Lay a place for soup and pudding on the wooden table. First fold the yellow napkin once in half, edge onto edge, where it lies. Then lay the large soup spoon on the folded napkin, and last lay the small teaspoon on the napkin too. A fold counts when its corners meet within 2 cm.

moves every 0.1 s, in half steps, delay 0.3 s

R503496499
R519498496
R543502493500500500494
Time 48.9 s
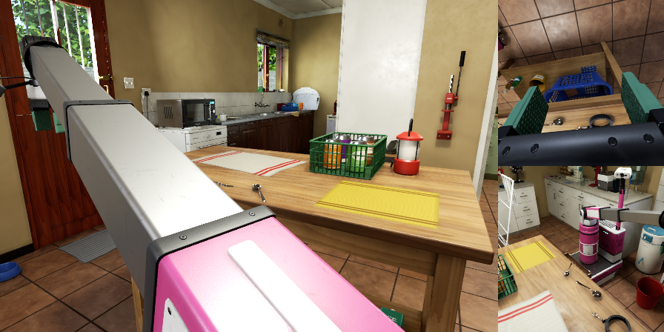C514 R376527447500600500416500555094e391487429

R573506487
R595508481502500501496
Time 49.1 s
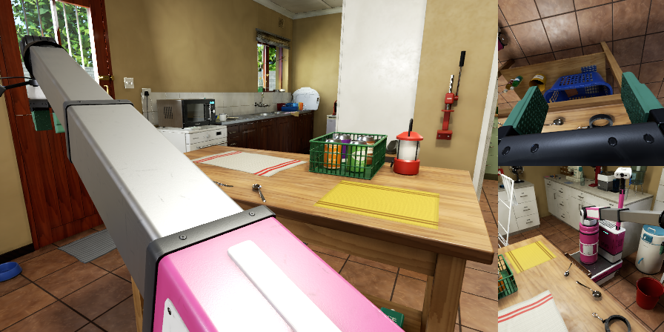C514 R376527447500600500416500555094e391487429

R611510478
R616510478500500500497
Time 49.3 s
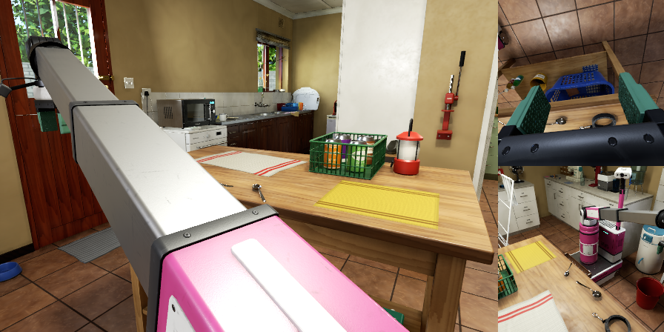C514 R381528446500600500416500555088e395487428

R613510479500500500500
R615510479500500500496
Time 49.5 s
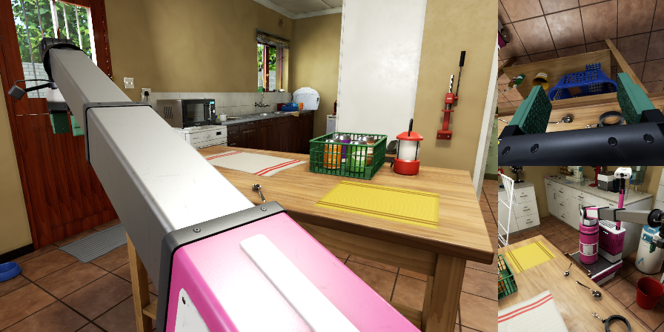C514 R391529444500600501416500555084e403489426

R616512478
R616512478501500498496
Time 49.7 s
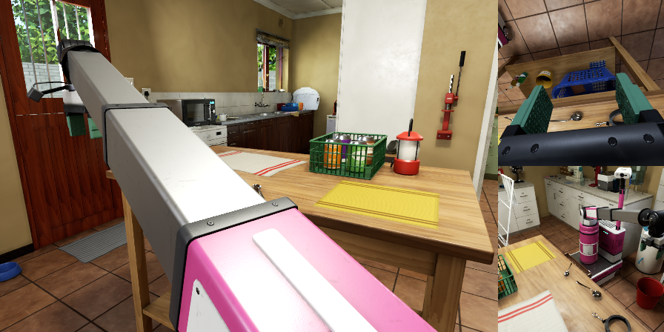C514 R403531441500600501416500555081e415490423

R613512479
R615512479503500499496
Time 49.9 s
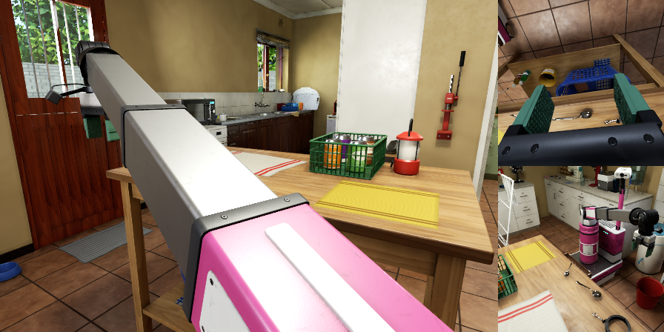C514 R414532439500600501416499555077e425492420

R614512477
R614512477500500500496
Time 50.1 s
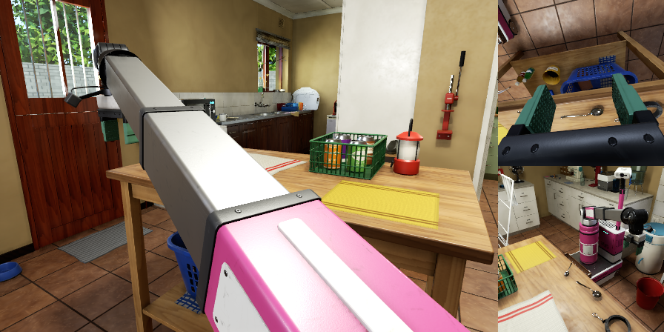C514 R426534437500600501416499555073e436494417

R613510479
R615510479501500498496
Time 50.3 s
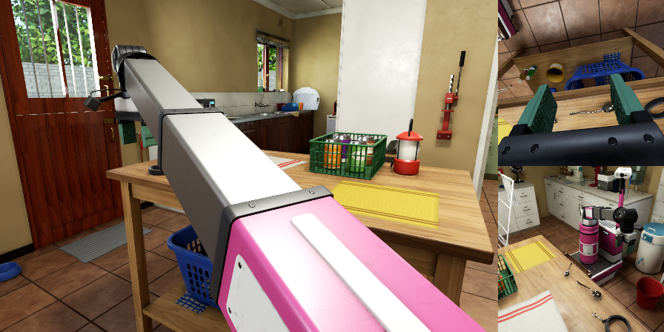C514 R438535435500600502416499555069e447495414

R616510478
R614512477503500499497
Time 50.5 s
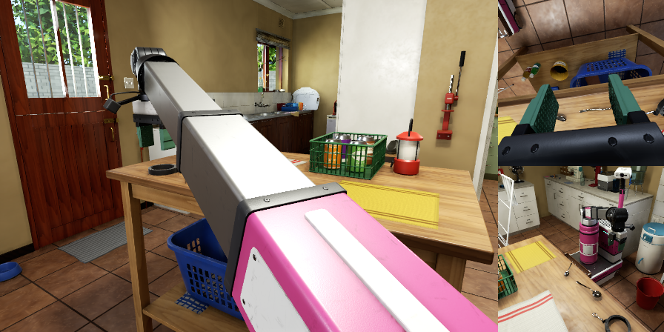C514 R449537432500600502416499555065e458497411

R613512479
R615512479500500500496
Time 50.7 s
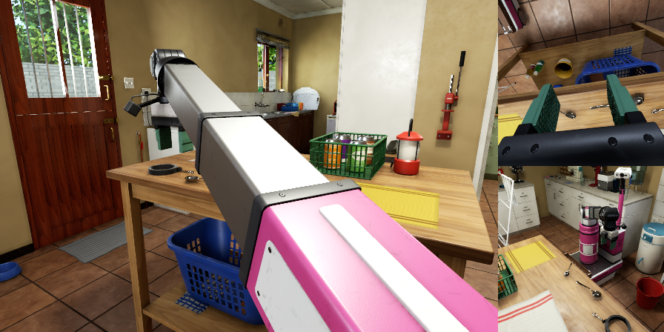C514 R461538430501600502416499554061e468498409

R615512479
R614512477500500500496
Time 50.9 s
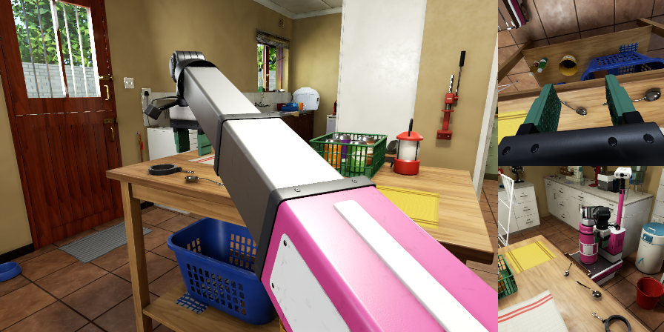C514 R472540428501600503416499554058e479500406

R614512477
R615512479503500499496
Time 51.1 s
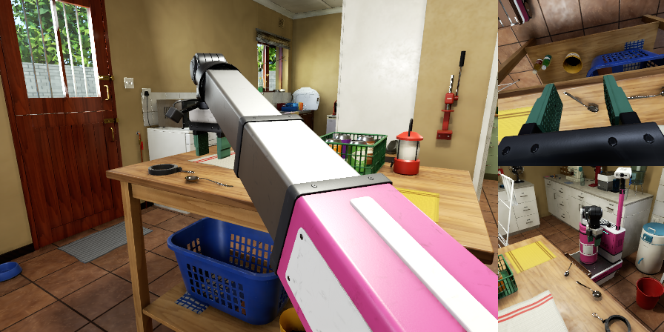C514 R484541426500600503416499554054e489502403

R615512479
R613512479501500498496
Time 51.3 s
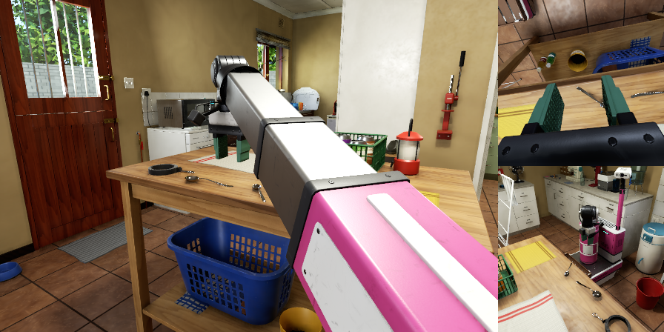C514 R495543423500600503416499554050e500503400

R614512477
R614512477501500498497
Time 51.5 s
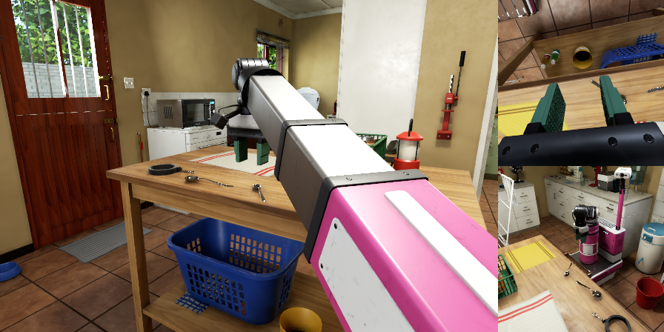C514 R507544421500600504416498554046e510505398

R614512477
R613512479502500501496
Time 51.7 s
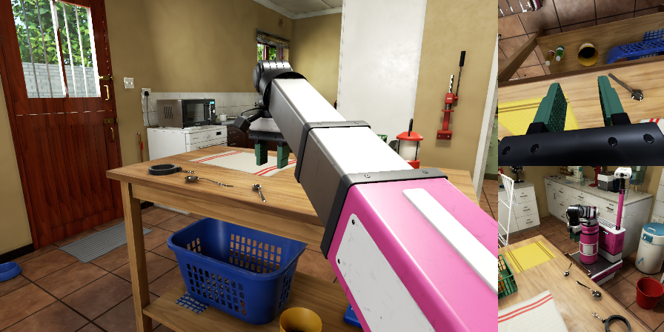C514 R518546419501600504416498554042e520506395

R615512479
R615514479501500498496
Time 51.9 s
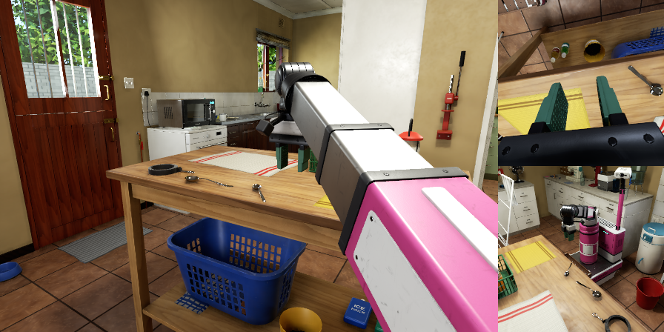C514 R530547416501600504416498554039e531508392

R613514479
R613512479501500498496
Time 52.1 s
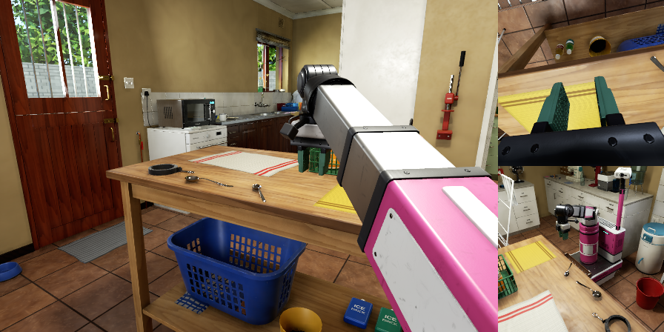C514 R542549414500600505416498554035e541510389

R614512477
R613512479500500500497
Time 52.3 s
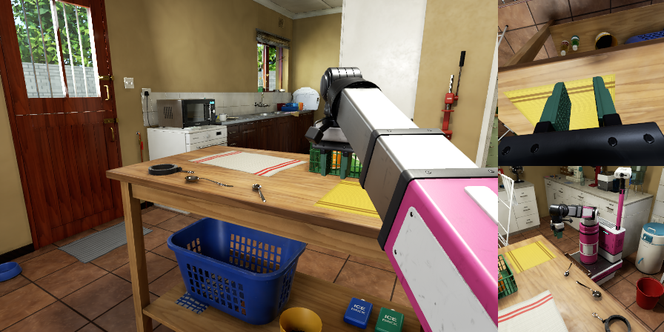C514 R553550412501600505416498554031e551511387

R611512478
R608512479501500498500
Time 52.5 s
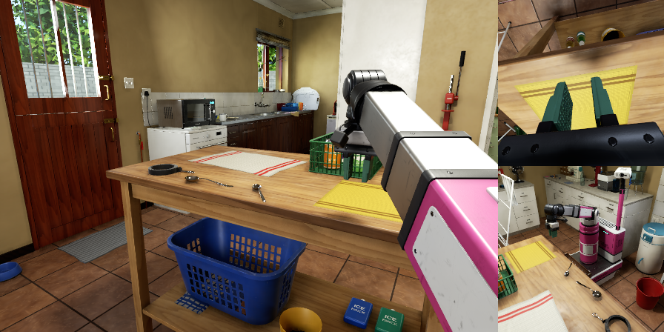C514 R565552410501600505416498554027e561513385

R594510482
R573508487
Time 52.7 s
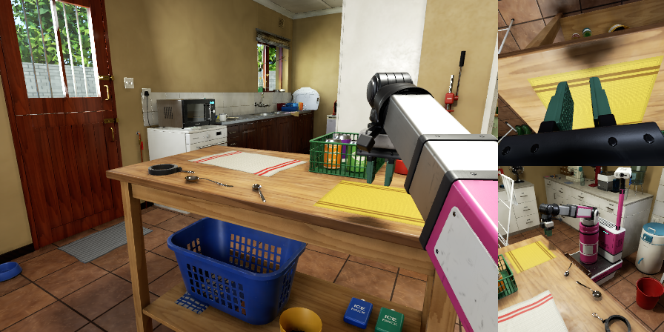C514 R576553407501600505416498554024e571514382

R543504493
R519500496500500500497
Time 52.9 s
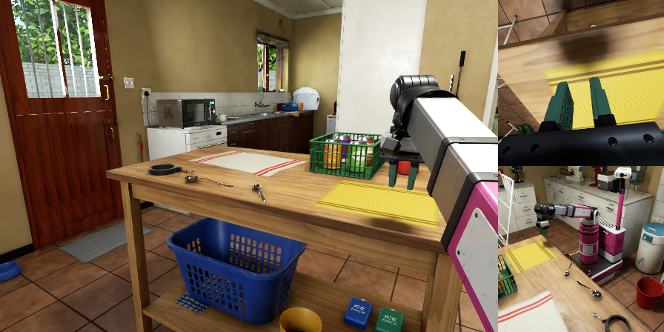C514 R587555405501600505416498554024e580515380

hold
hold
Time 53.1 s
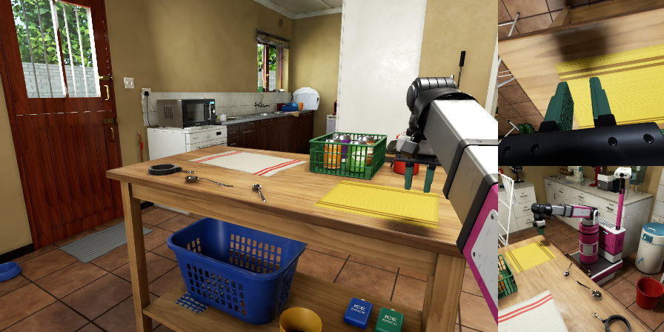C514 R594556404501600505416498554024e587516379

hold
hold
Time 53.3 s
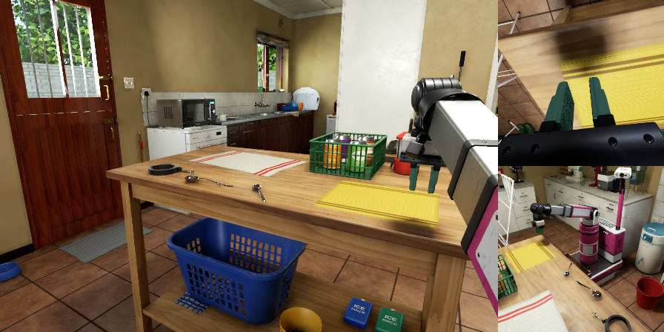C514 R595556404501600506416498554021e589517378

hold
R502498501
hold
R502496501
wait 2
R503502499
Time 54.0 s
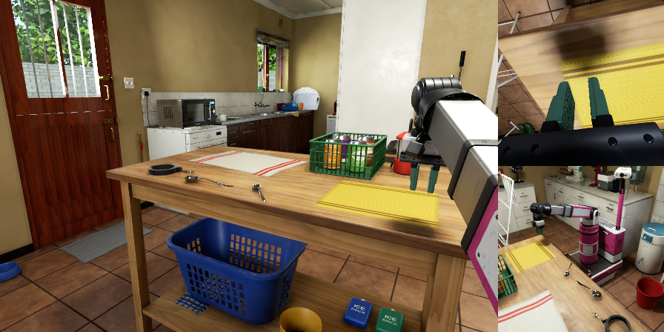C514 R595556404501600505416498554021e589516378

R514522497
R526546495496500500500
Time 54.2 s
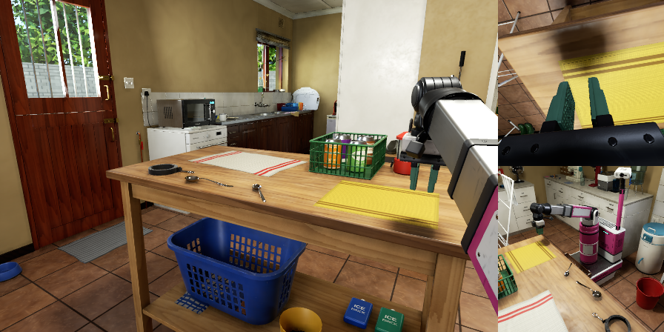C514 R595556404501600505416498554021e589516378

R535566492493500502500
R537570493493500502500
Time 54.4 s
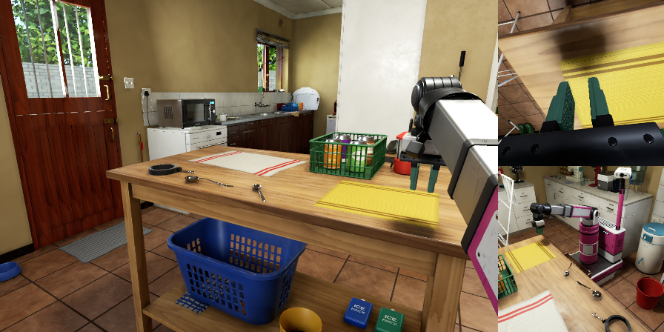C514 R595556404501600505416498554021e589516378

R530560494495500502500
R519544496
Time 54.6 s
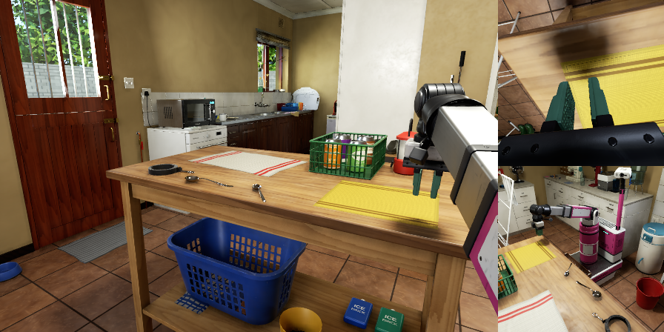C514 R597560403501600504416499554021e591520378

R507536498
R503530499498500499493
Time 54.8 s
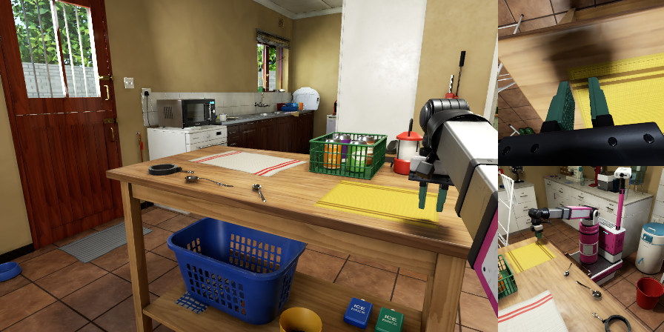C514 R601568402500600502416499554021e595527379

R500518500
R497506503500500500487
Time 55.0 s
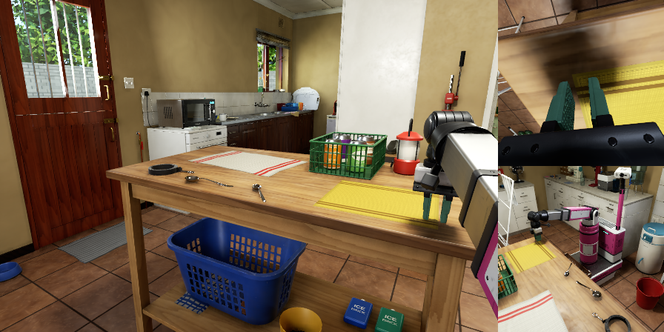C514 R603573402500600500416499554021e597531379

R497506503
R497506501500502500495
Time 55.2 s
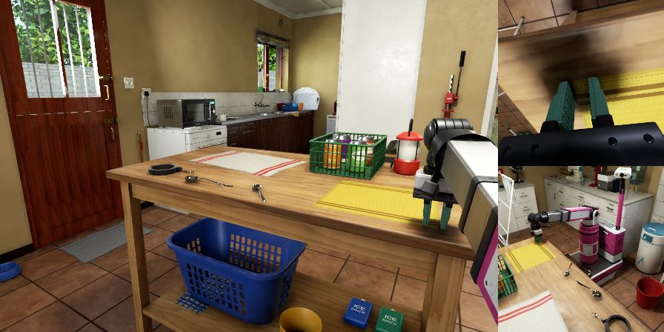C514 R603576402500600500416500554021e597534379

hold
hold
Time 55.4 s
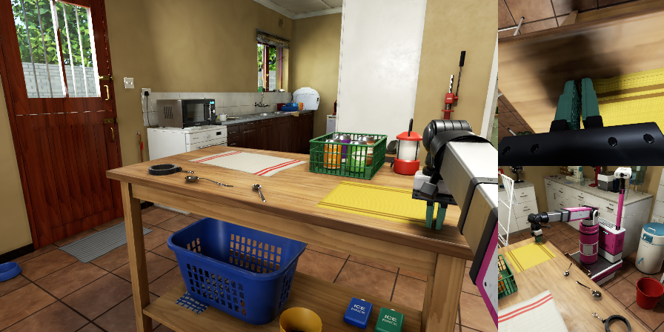C514 R603576402500600500416500554006e597534379

hold
hold
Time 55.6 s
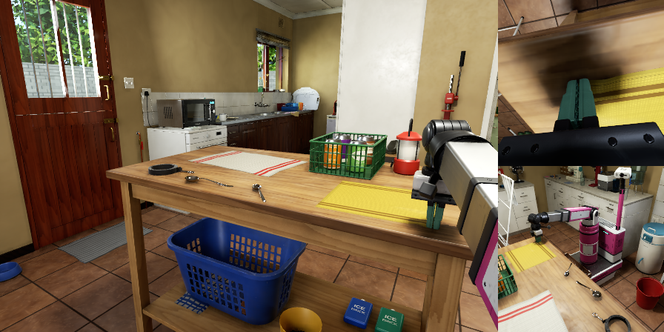C514 R603576402500600500416500554002e596534379

R500482517500498500500
R499454532
R497426546503498499500
R495412554504498500500
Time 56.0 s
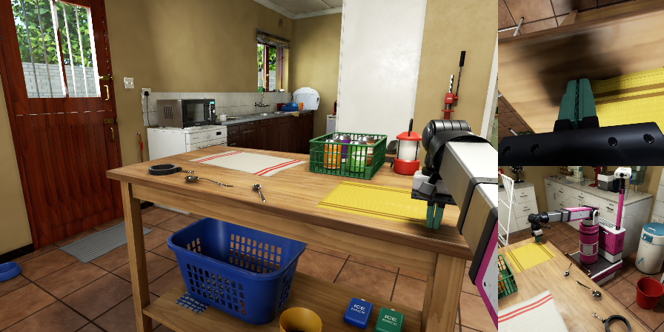C514 R603576402500600500416500555002e596534379

R485408561505498498500
R474412563507500498500
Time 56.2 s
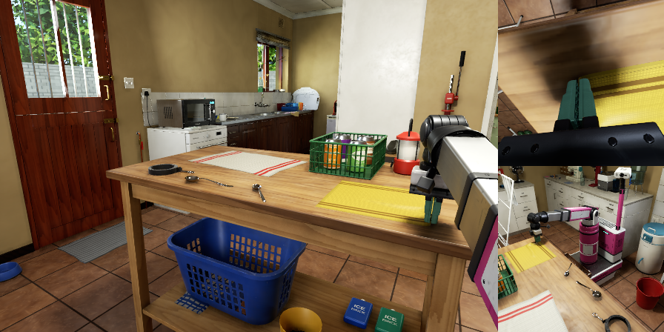C514 R602573405500600500416500554002e596531382

R461418564507500498500
R454428566506500500500
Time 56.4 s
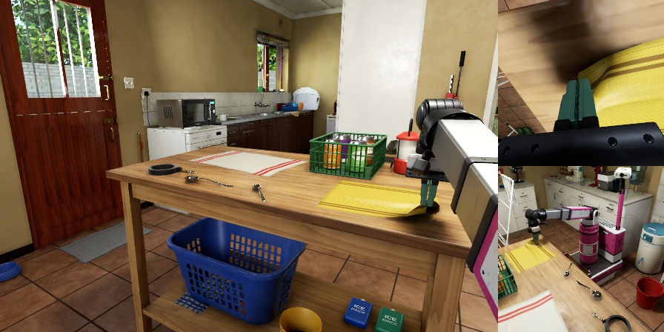C514 R602564411500600502415499553002e596523387

R441450570502500501500
R430472572497500503500
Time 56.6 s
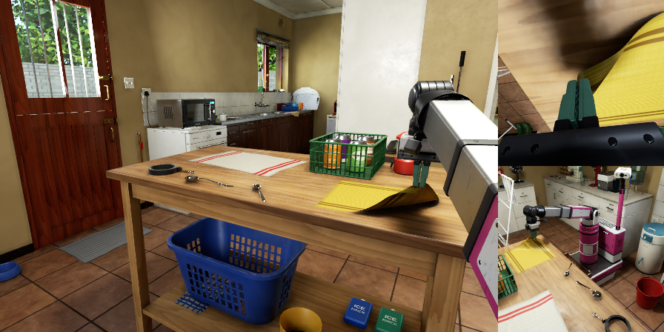C514 R599555417501600504415499553002e593515392

R419498567493500502500
R415516560493500502500
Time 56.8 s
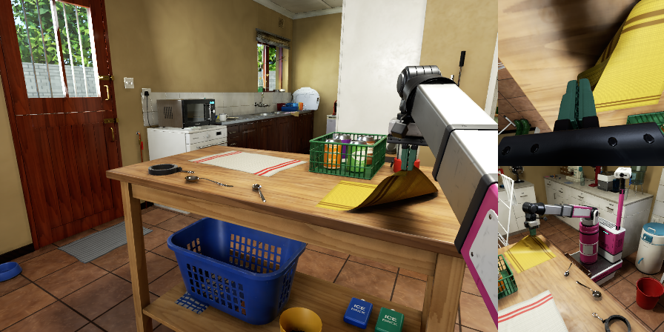C514 R595547424502600506415498553002e589508398

R412532550495500502500
R410542539495500502500
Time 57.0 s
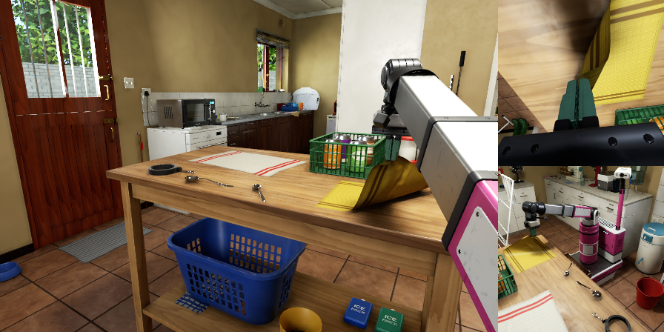C514 R587544431501600505415498553002e583505406

R410552523
R412556505
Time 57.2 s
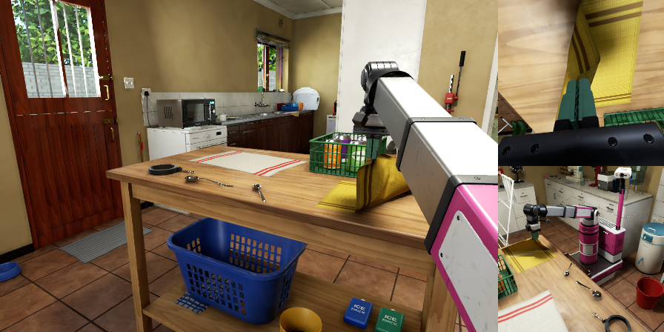C514 R579546438501600503415500553002e576506413

R423560477
R437558457
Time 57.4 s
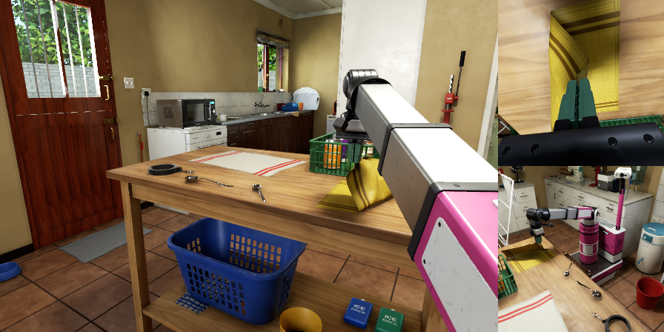C514 R569550442500600501415500553002e568510418

R459558456
R476552472
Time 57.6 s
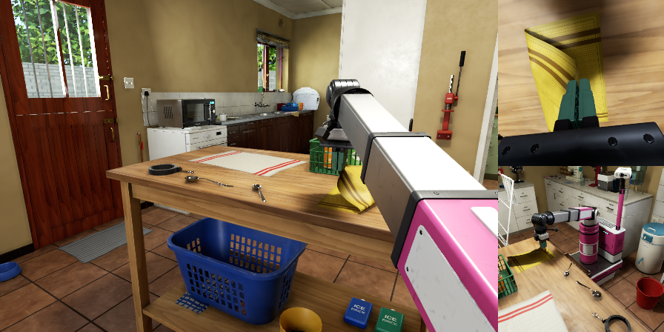C514 R560556443501600500415500553002e559515420

R492530488
R499510497
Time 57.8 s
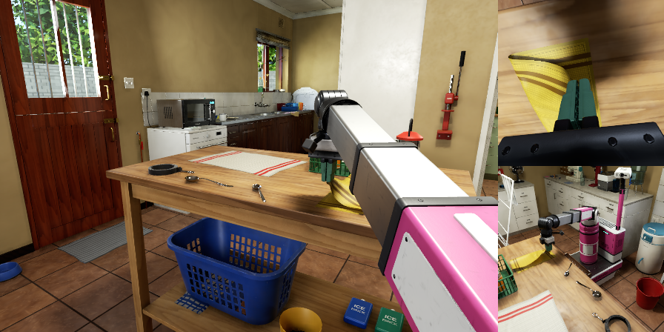C514 R553562439500600500415500553002e553521415

hold
hold
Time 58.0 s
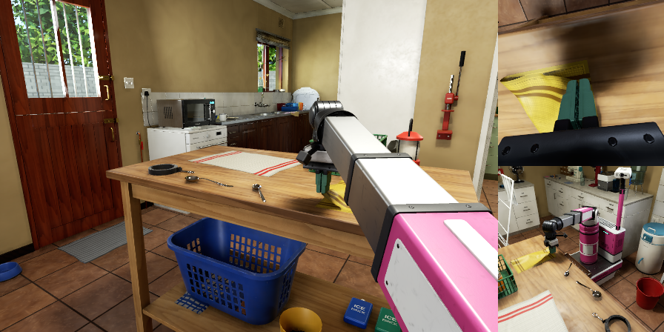C514 R550568436500600500415500553002e551526412

hold
hold
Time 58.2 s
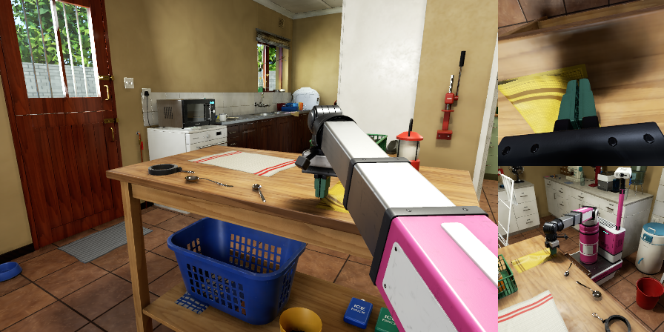C514 R549570436500600500415500553002e550528411

R505496498
hold
R503498499
hold
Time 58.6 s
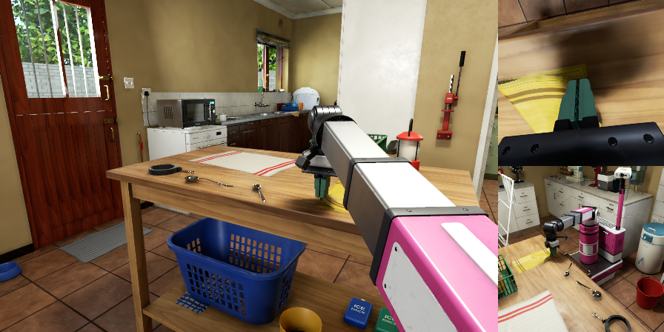C514 R550570436500600500415500553002e550528411

hold
R498506499500496500500
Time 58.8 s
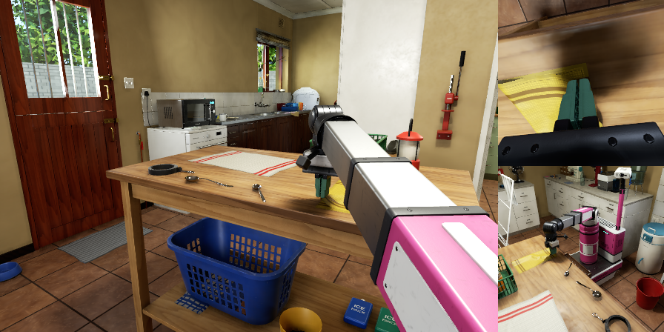C514 R550570436500600500415500553002e551528411

R496516500500492500500
R494522500500490500500
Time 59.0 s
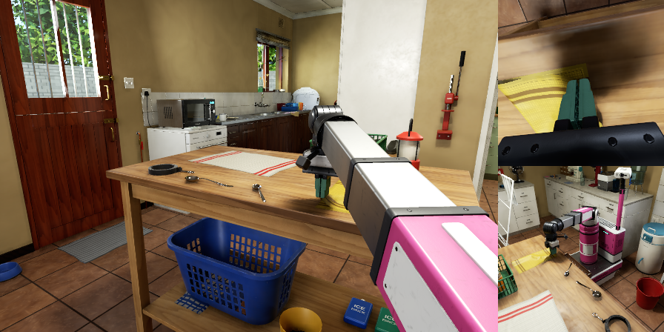C514 R550570436500600500415500553002e551528411

R494520500499492502500
R496514500
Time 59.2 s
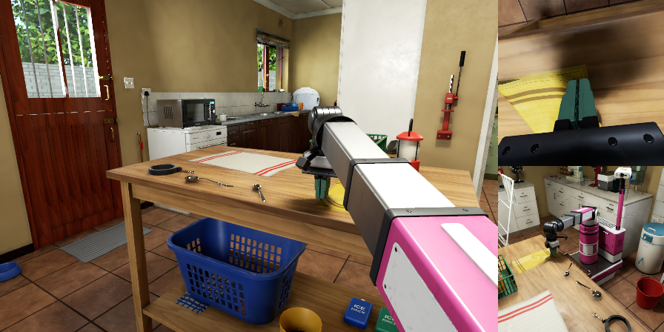C514 R549571436500600500414500552002e550528411

R500508500500498500515
hold
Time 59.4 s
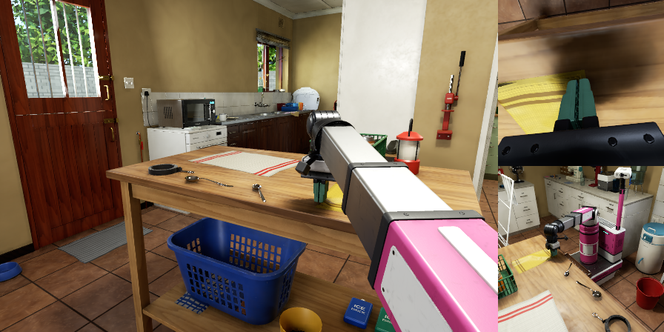C514 R549574436500600500413500549002e550530411

hold
hold
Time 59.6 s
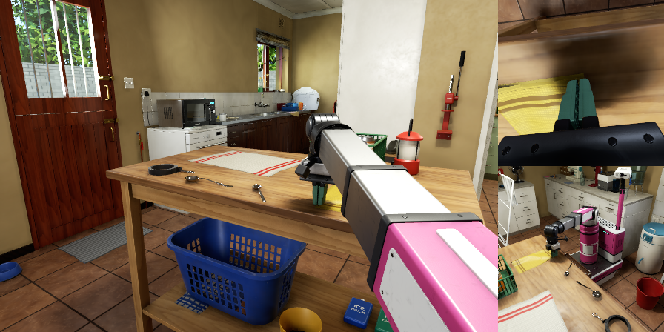C514 R548575436500600500412500548002e549532412

hold
hold
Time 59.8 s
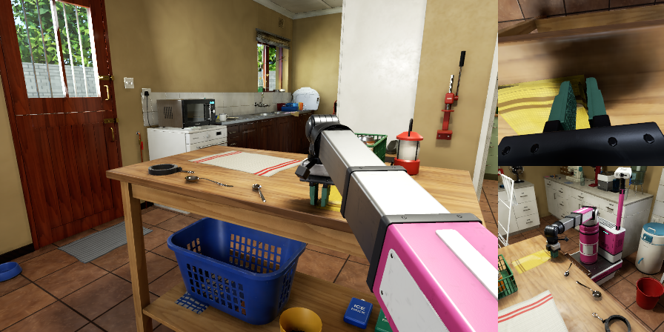C514 R548575436500600500412500548017e549533411

R500472500
R494446504500498500503
R473440520500482500500
R450452537500466500504
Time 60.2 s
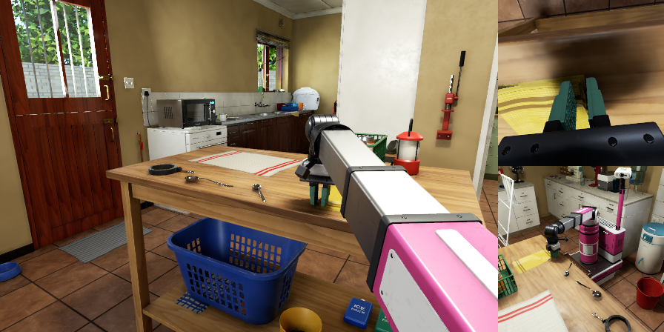C514 R548575436500600500412500548017e549533411

R429472552500452500500
R418486559500446500503
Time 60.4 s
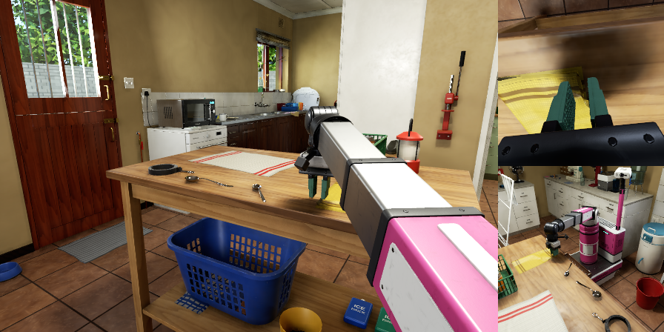C514 R547569436500600500411500546020e549528412

R413494561499444502500
R413494559499444502503
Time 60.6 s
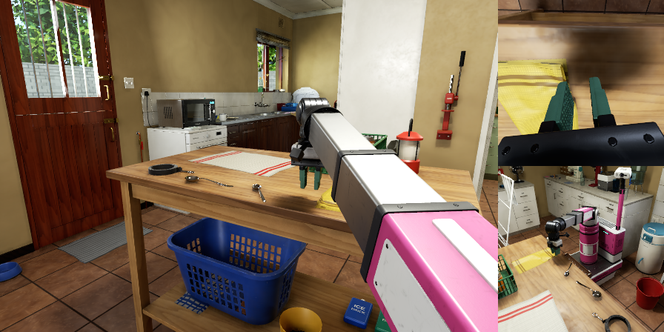C514 R541565441500600500406500533024e544524415

R413494559500444500500
R413496561502444501504
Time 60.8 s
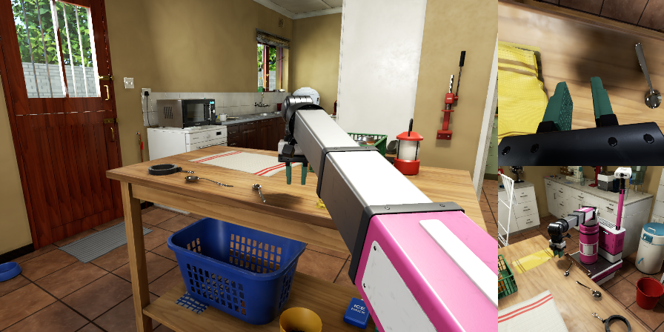C514 R532564447501600500401501513027e537522422

R413496561501444503500
R415494560499444502504
